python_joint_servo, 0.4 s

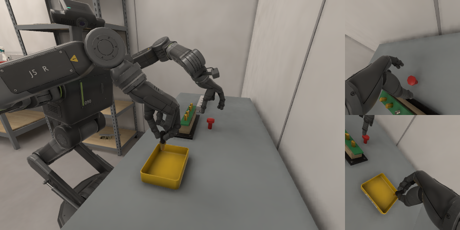R joints 113 54 -82 96 88 -73 19, 572 -232 144, 0 0 -100, 90 43 -1, 4, tips 14 36 124, 23 56 125, 6 55 126, -10 43 56, -22 42 51. L joints 125 9 -117 67 85 -89 103, 649 114 98, 0 0 -100, -63 -78 0, 84, tips 15 3 125, 24 -96 126, 6 -96 125, -10 -40 67, -21 -39 59. Torso joints 177. Base. Camera 726 -554 351, -33 85 -40, 93 36 0
right.servo_j([1.972, 0.937, -1.433, 1.677, 1.539, -1.266, 0.328])
right.gripper.move(0.004)
right.move_thumb(0.014, 0.036, 0.124)
right.move_index(0.023, 0.056, 0.125)
right.move_middle(0.006, 0.055, 0.126)
right.move_ring(-0.010, 0.043, 0.056)
right.move_little(-0.022, 0.042, 0.051)
left.servo_j([2.186, 0.163, -2.038, 1.164, 1.492, -1.552, 1.797])
left.gripper.move(0.084)
left.move_thumb(0.015, 0.003, 0.125)
left.move_index(0.024, -0.096, 0.126)
left.move_middle(0.006, -0.096, 0.125)
left.move_ring(-0.010, -0.040, 0.067)
left.move_little(-0.021, -0.039, 0.059)
torso.move(0.177)
base.move(0.000, 0.000, 0.000)

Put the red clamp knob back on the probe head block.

right.gripper.move(0.000)
right.move_thumb(0.014, 0.046, 0.120)
right.move_index(0.022, 0.050, 0.123)
right.move_middle(0.005, 0.049, 0.123)
right.move_little(-0.021, 0.041, 0.052)
left.servo_j([2.166, 0.167, -2.042, 1.183, 1.474, -1.534, 1.811])
left.gripper.move(0.048)
left.move_thumb(0.015, -0.018, 0.124)
left.move_index(0.024, -0.079, 0.126)
left.move_middle(0.006, -0.077, 0.125)
left.move_ring(-0.010, -0.040, 0.066)
